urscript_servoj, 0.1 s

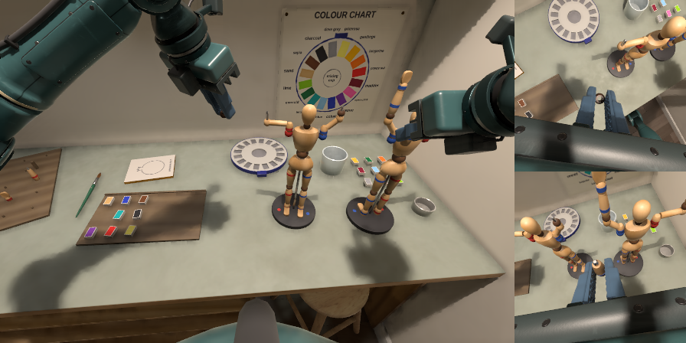R joints 91 71 -65 137 70 -86 61, 433 -249 346, 71 4 -70, 6 -100 0, 14. L joints 90 27 -60 97 81 -98 28, 507 61 354, 33 -26 -91, -62 -78 0, 14. Torso joints 410. Base. Head 0 41. Camera 114 0 546, 75 0 -66, 0 -100 0
servoj([1.5963, 1.2423, -1.1298, 2.3928, 1.2214, -1.5040, 1.0626]) # right
rq_move(222) # right
servoj([1.5629, 0.4722, -1.0463, 1.6914, 1.4050, -1.7081, 0.4915]) # left
rq_move(222) # left
set_torso([0.410])
set_base([0.000, 0.000, 0.0000])
set_head([-0.0017, 0.7197])

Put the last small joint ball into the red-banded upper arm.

servoj([1.5960, 1.2426, -1.1297, 2.3924, 1.2217, -1.5030, 1.0619]) # right
rq_move(255) # right
servoj([1.5758, 0.3929, -1.0638, 1.5862, 1.3814, -1.6809, 0.4225]) # left
rq_move(255) # left
